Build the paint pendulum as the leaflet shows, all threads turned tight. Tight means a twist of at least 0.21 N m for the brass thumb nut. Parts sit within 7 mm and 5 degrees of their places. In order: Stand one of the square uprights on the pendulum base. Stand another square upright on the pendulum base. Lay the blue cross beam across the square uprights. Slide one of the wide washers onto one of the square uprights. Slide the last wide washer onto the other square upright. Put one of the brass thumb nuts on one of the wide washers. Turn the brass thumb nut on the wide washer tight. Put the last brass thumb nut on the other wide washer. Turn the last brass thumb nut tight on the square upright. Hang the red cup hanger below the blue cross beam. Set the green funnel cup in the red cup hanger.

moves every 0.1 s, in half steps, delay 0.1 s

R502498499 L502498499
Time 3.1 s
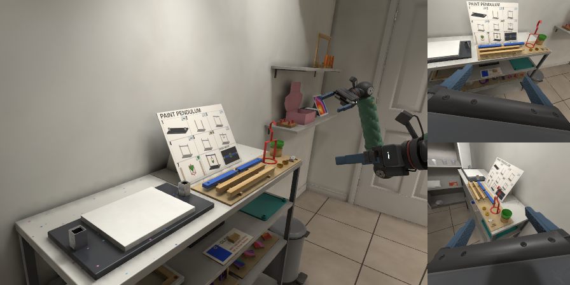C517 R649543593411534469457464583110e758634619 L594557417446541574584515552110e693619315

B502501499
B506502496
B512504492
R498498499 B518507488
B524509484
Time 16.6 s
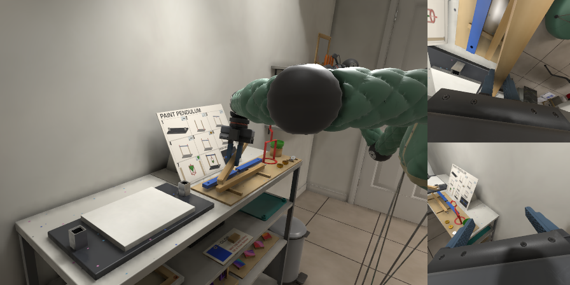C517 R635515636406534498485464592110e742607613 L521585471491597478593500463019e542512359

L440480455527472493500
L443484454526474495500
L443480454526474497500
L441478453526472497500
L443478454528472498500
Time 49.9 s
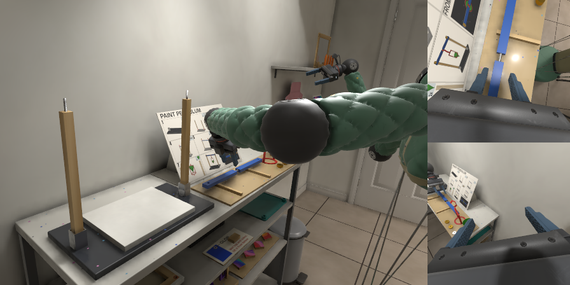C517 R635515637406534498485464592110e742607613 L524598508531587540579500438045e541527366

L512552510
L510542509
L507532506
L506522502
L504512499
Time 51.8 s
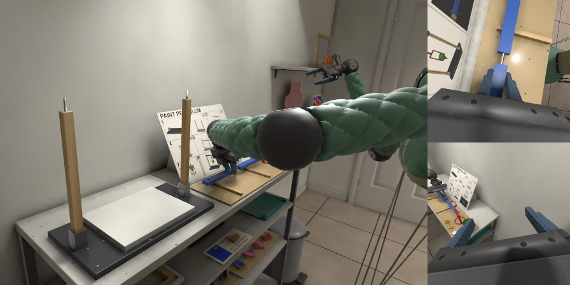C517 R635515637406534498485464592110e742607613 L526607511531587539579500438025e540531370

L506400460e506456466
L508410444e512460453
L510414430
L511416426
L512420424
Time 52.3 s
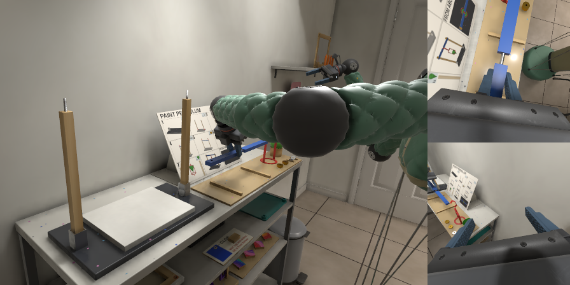C517 R635515637406534498485464592110e742607613 L528583498530587540579501438025e544520357

L509422421
L500422423
L492422422e530470448
L480426425
L468430426
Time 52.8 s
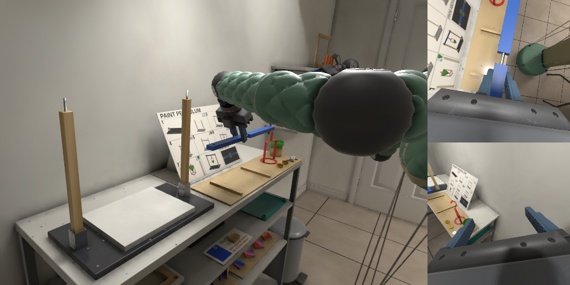C517 R635515636406534498485464592110e742607613 L528562478530587540579501438025e553513338

L456436429
L445434432
L438442436
L431444438500498500500e503484497
L427450443e496486505
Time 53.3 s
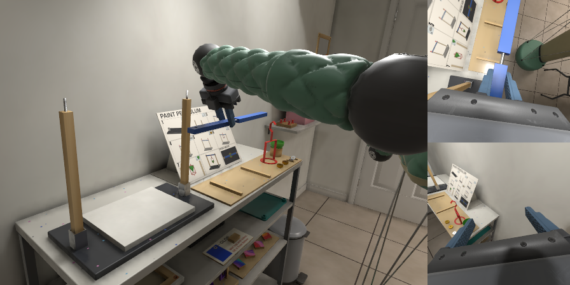C517 R635515636406534498485464592110e742607613 L514546459531586540579500438025e560508328

L424452446e493488510
L421458450e486492519
L416456452e482488526
L416456452
L418458453
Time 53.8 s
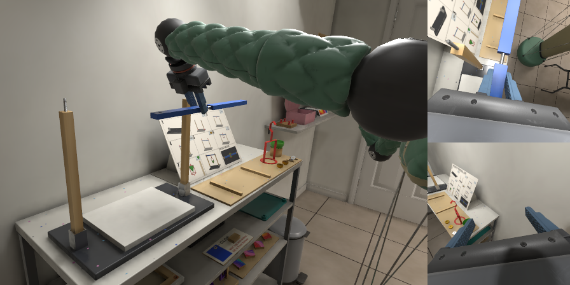C517 R635515636406534498485464592110e742607613 L491535445531586540579500439025e559504329

L418456453
L419458451
L418458453
L416458452e465478556
L417458455e465474561
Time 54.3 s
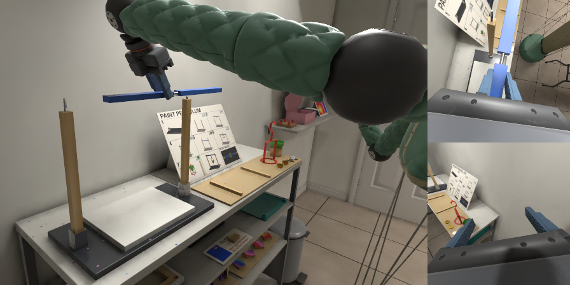C517 R635515636406534498485464592110e742607613 L468524432531586540579500439025e554502337

L421462456
L432476461
L446492470498498501500
L470506483
L491512495
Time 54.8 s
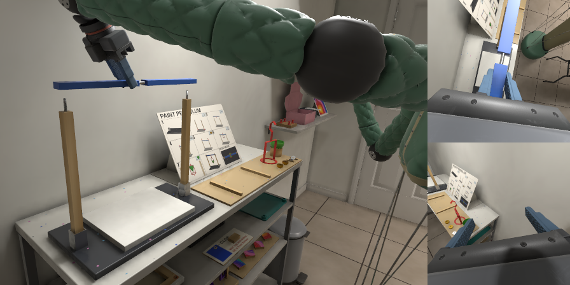C517 R635515636406534498485464592110e742607612 L450518421531586540580500439025e548496349

L502510501
L504502501
hold
L502496501
hold
hold
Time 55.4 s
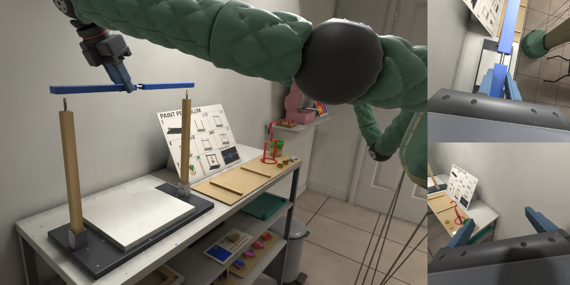C517 R635515636406534498485464592110e742607612 L449520421530587540580500439025e547497350

hold
hold
L506496502
L507494504
hold
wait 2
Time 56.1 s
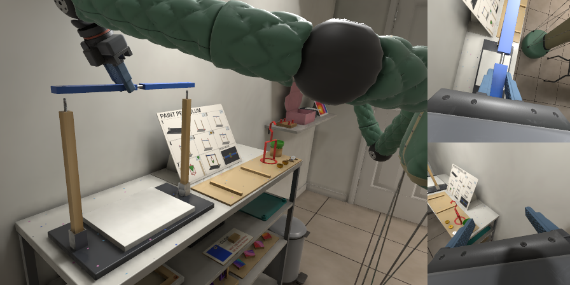C517 R635515636406534498485464592110e742607612 L449520421530587539580500439025e547497350

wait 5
L504498501
L502502501502500501500
L502506501
L502506501
L504506501
L504508501
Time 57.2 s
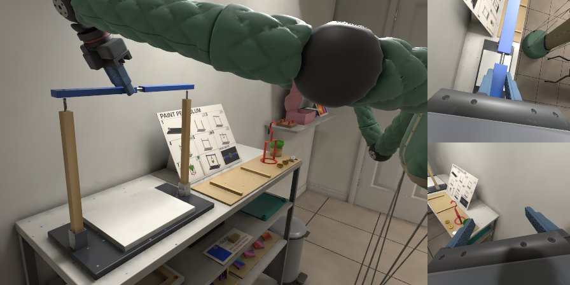C517 R635515636406534498485464592110e742607612 L449522421530587540580500439025e547498349

L504508499
L502508499
L502506499
L504506501
L504506501
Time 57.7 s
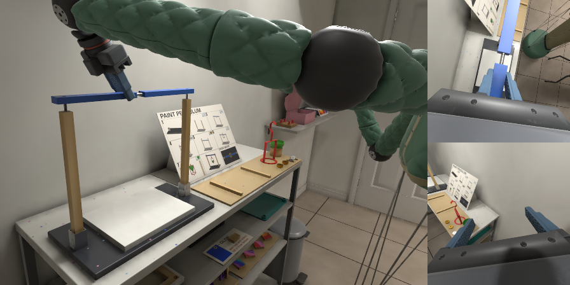C517 R635515636406534498485464592110e742607612 L449525421530587540580500439025e547499349

L504508501
L504506501
L504506501
L504508501
L504508499
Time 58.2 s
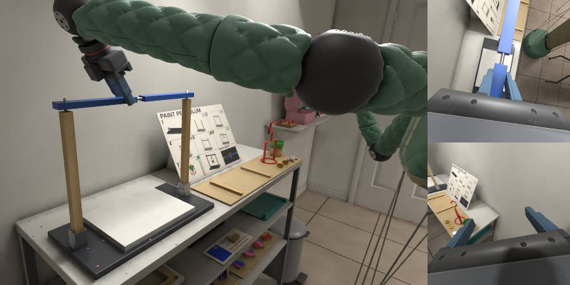C517 R635515636406534498485464592110e742607612 L449529421530587540580500440025e547501348

L504506499
L502502501
hold
L504502501
hold
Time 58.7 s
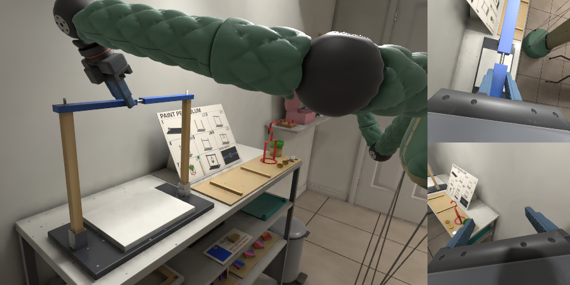C517 R635515636406534498485464592110e742607612 L449530421530587540580500439025e547501348

L502496499
hold
hold
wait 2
L504498501500500500525
hold
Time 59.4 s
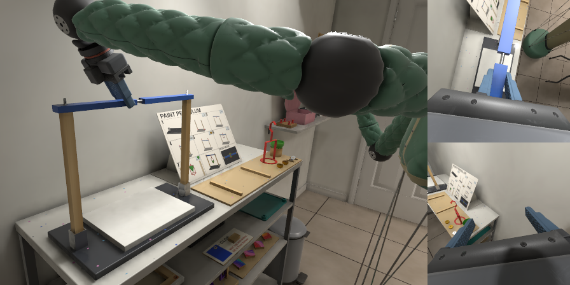C517 R635515636406534498485464592110e742607612 L449530421530587540580500439025e548501348

hold
hold
hold
hold
L504488499
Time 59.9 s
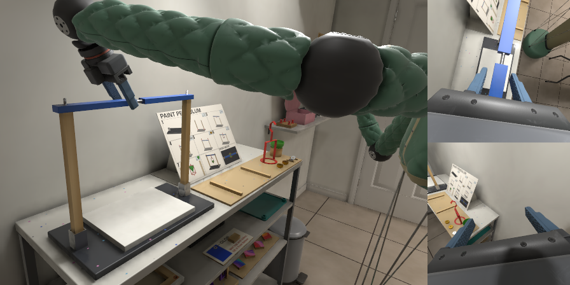C517 R635515636406534498485464592110e742607612 L449530421530586540580500439050e547502348

L502478499
L502456501
L503426505501498504500
L517418526500492513500
L537434557502486521500
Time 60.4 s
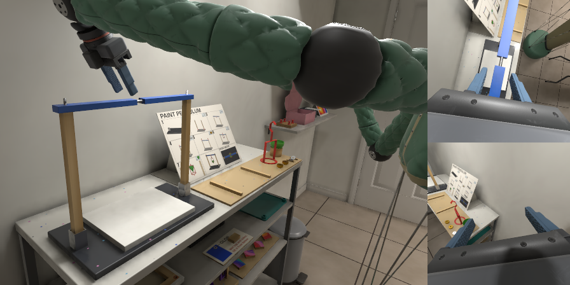C517 R635515636406534498485464592110e742607612 L449519422528587541580502441050e547499349

L551456580504482528497
L555464587505480531500e521494464
L554468591506478529500e519492472
L554472591507478527500
L559478590508480523500
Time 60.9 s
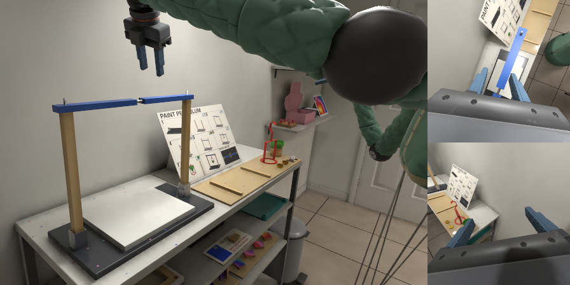C517 R635515636406534498485464592110e742607612 L462509444497589546586525456047e554495338

L560484587509480519500
L565490584508480515497
L569496585509480513500e495492509
L570504579508480509500
L575510578508480502500
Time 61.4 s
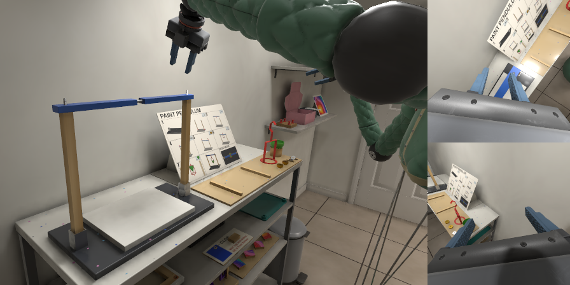C517 R635515636406534498485464592110e742607612 L478507467474584549588542475044e556495335

L573516576506480500497
L574522574505480497500
L576526573506480493500e475496543
L576528568505482491500e474494545
L578532567505482491500e473496550
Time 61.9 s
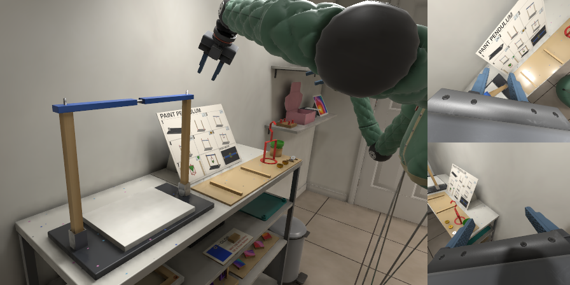C517 R635515637406534498485464592110e742607612 L498513487467582547591540494041e552494342

L578532567505482491500e471498554
L578534567503480488497e469498562
L576534566504482487500e470496566
L578534567504482487500
L579534565501482488500
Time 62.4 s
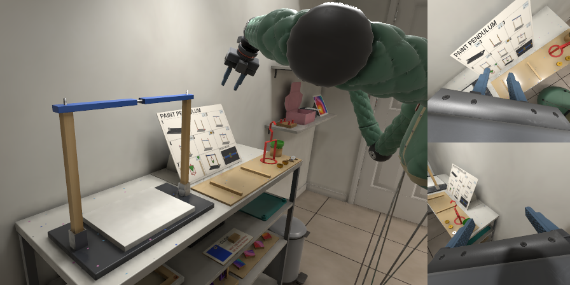C517 R635515637406534498485464592110e742607613 L518523506467584544594531512038e545492355

L577536564501482488500
L577538564502482486500
L579542563502480486497e472506588
L577540558500482487500e476504589
L579544557498482487500e477510598
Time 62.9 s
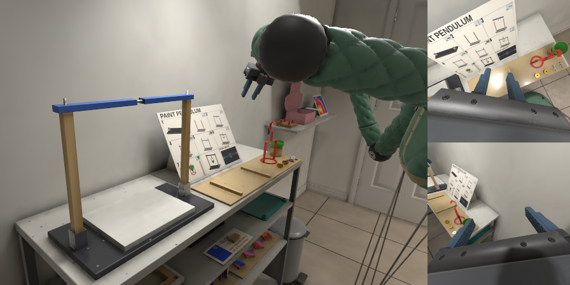C517 R635515637406534498485464592110e742607613 L539533524470587540594519529035e538492376

L579550557498480485500e480514596
L578552554496480484500
L575554549496482486500
L576556547494482486497
L576560546494482486497
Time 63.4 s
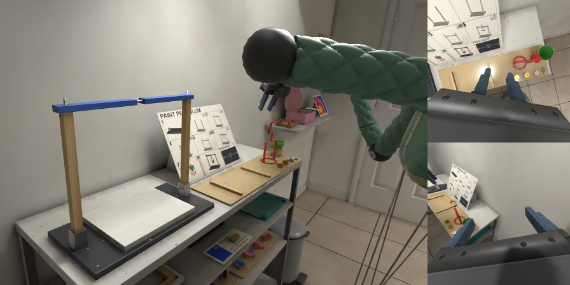C517 R635516637406534498485464592110e742606612 L562550541476592530588507547035e533497406

L576562546492482485500
L575566541492480485500e503536601
L572566538491480487500e507534596
L575570537489482486500
L573570534488482486500
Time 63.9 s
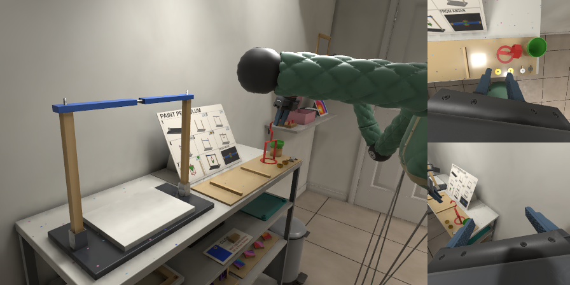C517 R635515637406534498485464592110e742606613 L580567552483597520580501560032e533503426

L571570534488480486500
L571572534489480486500
L571572534489482486500
L568574533489482486500
L561578533489484488500e529560571
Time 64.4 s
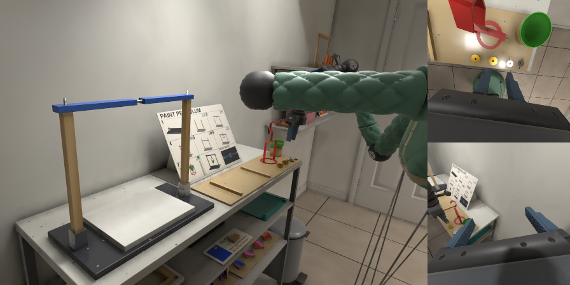C517 R635515637406534498485464592110e742606613 L601589563495600505566499575032e539521453

L544574528492488491500e527552558
L527568521495492494500
L511558514497494497500
L498538508
L495522503
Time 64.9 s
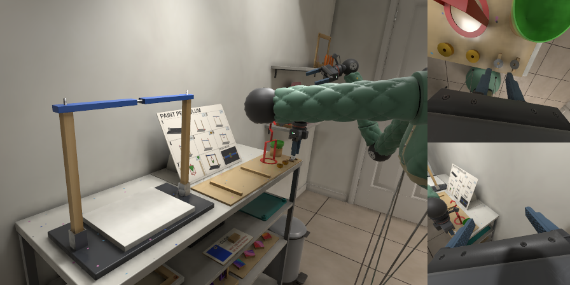C517 R635515637406534498485464592110e742606613 L607605569500600499561501580032e543530462

L498510499
L501502498
hold
hold
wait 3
L501498496
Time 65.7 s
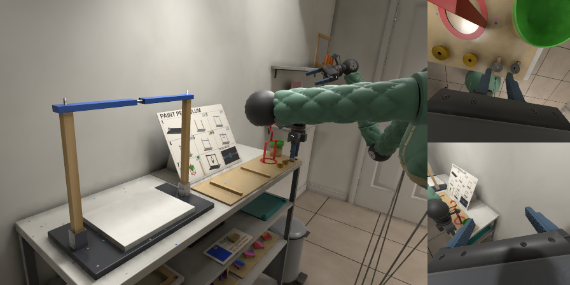C517 R635515637406534498485464592110e742606613 L606608570500600500561500579032e544533462

L499498496
hold
L499496496
hold
hold
hold
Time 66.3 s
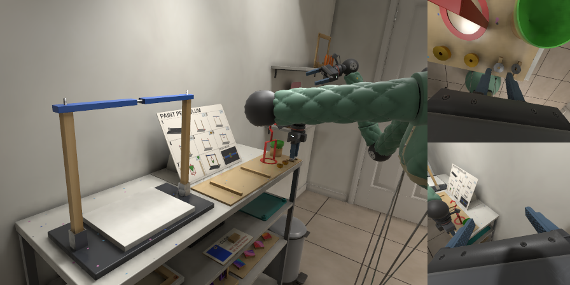C517 R635515637406534498485464592110e742606613 L606608569500600500561500579032e544532461

L501498498
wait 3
L498500499
L494504500
L492510500
L492514500
L496512501
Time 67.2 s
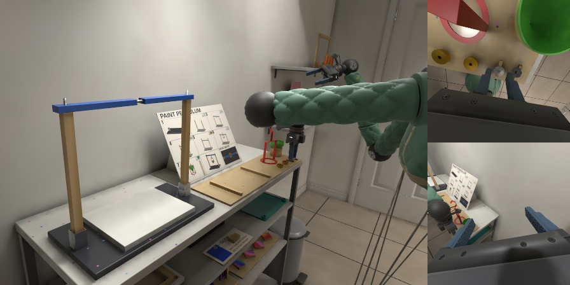C517 R635515637406534498485464592110e742606613 L604610570500600500561501579032e544533461

L498508499
L501504498
hold
hold
L501496496502500501487
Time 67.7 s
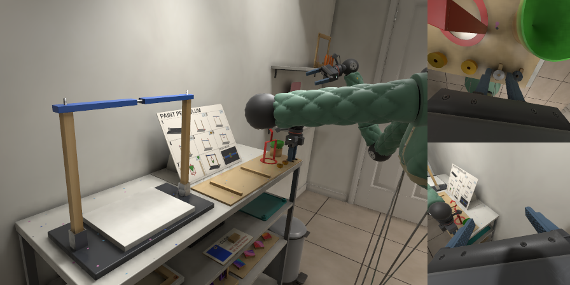C517 R635515637406534498485464592110e742606613 L604612570500600500561500579032e544535461

hold
L501498498500500500500
L501498498
hold
L501498498500500500494
hold
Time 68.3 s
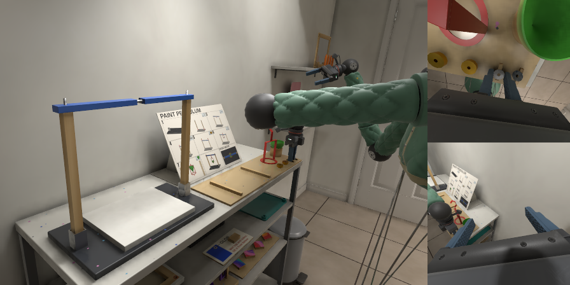C517 R635515637406534498485464592110e742606613 L604612570500600500561500579023e544535461

hold
hold
L501484496
L501464496
L501430498504500501500
L500402500510500503500
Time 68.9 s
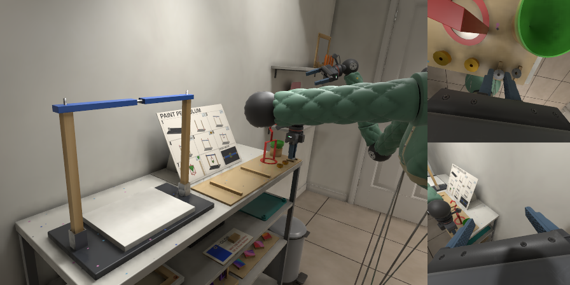C517 R635516637406534498485464592110e742606613 L604608570500600500561500579023e544533461

L500390500515500506500
L498386501521500508500
L491388495522500509500e485444473
L482390482522500511500e483442459
Re498500499 L465404463519500512500e480448440
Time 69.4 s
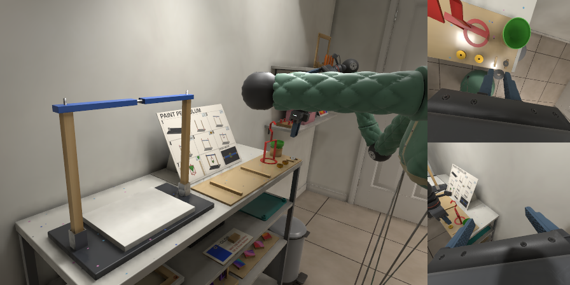C517 R635515637406534498485464592110e742606613 L602578570493598517561491579023e540518455

L452422442517500513500e477458422
L442442429511500512500e476472405
L435452422507498511500e480474400
L431466417505498510500e485484397
Re500498494 L431468415505500510500e488482392
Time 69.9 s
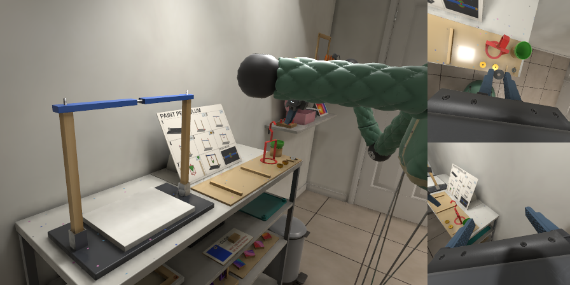C517 R635515637406534498485464592110e741607614 L587561553482594529562488578023e534507432

L434474412502498509500e493486391
L434476414500498508500e499490398
L429472414500498508500e504488395
L432476413498498508500e508492396
L432474413496498507500e513490401
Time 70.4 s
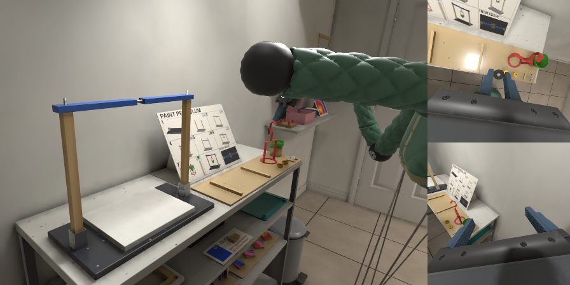C517 R635515637406534498485464592110e742606612 L568555530474592530562492578023e533502401

L432472411496498507500e517490401
L432474411496498507500e521492402
L432476413494498507500e523490407
L432474413494498507500e527492410
L432474413494498507500e529496415
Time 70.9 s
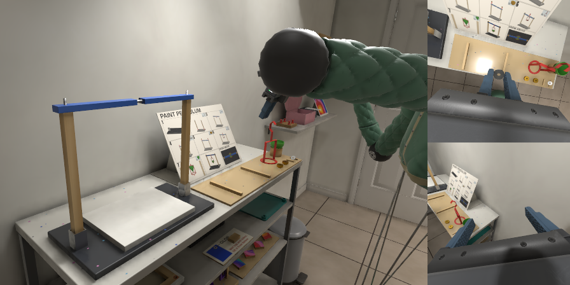C517 R635515637406534498485464592110e742607613 L550548507468591526561499579023e538498372

L432474411493498504500e532494420
L432476411493498504500
L431472411494498507500
L431474409494498507500
L432474411493498504500e535500437
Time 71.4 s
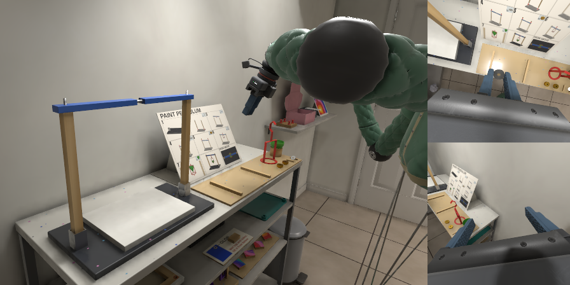C517 R635515637406534498485464592110e742607613 L529541481463591519559507580023e550498344

L431474415493498502500e534498443
L429472416494498500500e532502449
L427474416494498500500e530504457
L426474418494498500500e528500462
L427474422494500498500
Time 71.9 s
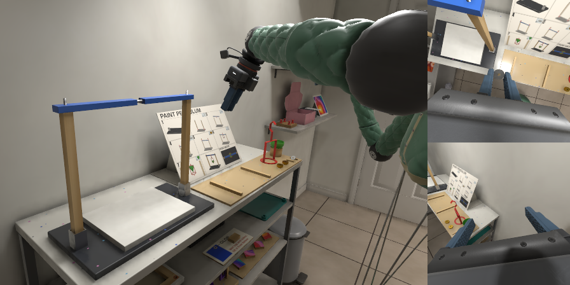C517 R635515636406534498485464592110e742607612 L509535458463592513558512580023e560497329

L423470421495500496500
L423472423495498494500
L422472425495498494500
L424472427494500492500e503490497
L423472429495500490500
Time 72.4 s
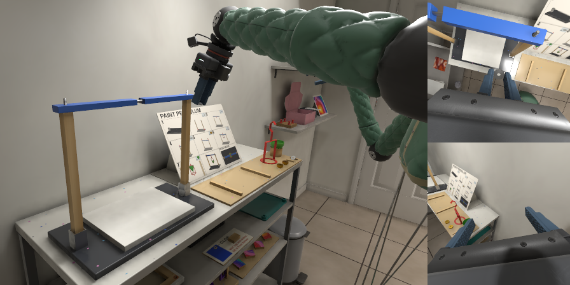C517 R635515636406534498485464592110e742607613 L490529440467594509559512580023e564498324

L422470431497500491500
L420470431497500489500
L422470433495500488500
L420472432495498488500
L419470434495498488500e472482540
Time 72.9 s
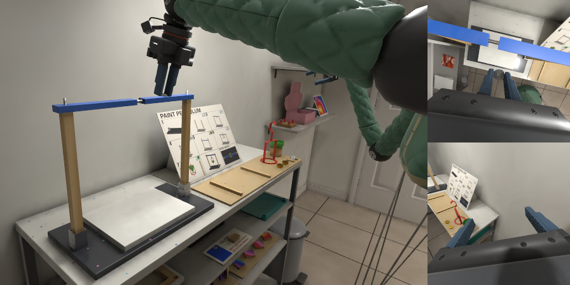C517 R635515636406534498485464592110e742607613 L468522421479597506560508580023e563496325

L421470435495500488500e470480543
L421468435495500488500e466478552
L423470436497500489500
L421468435497500491500
L419470434495500490500
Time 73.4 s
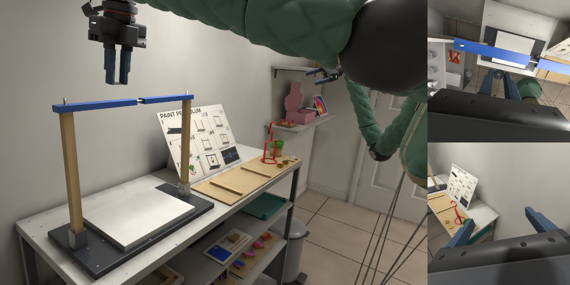C517 R635515636406534498485464592110e742607613 L446515403491600504561503579023e557491335

L423474437495500490500
L438490448495500490500
L454506459496500493500
L473516477
L494518492
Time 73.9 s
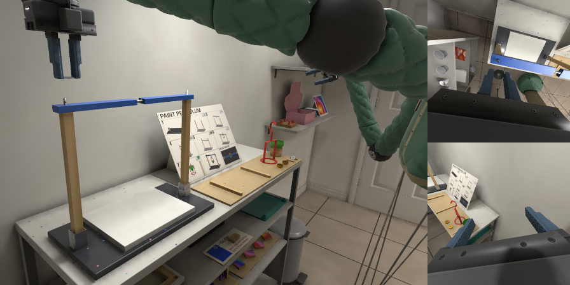C517 R635515636406534498485464592110e742607613 L428514388500600501561499579023e547487353

L502510499
L504502501
hold
L503498503
hold
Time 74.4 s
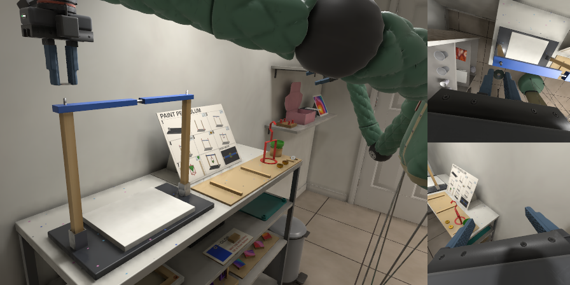C517 R635515636406534498485464592110e742607612 L428515388500600501561500579023e547488353

hold
hold
hold
L506496502
L508496502
hold
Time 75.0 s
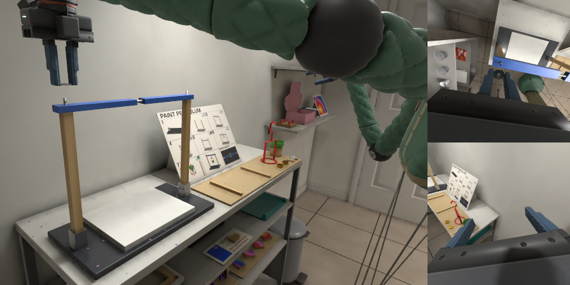C517 R635515636406534498485464592110e742607613 L428516389500600500561500579023e547488352

L506494502
hold
L504496501
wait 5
L501500504
L498506506
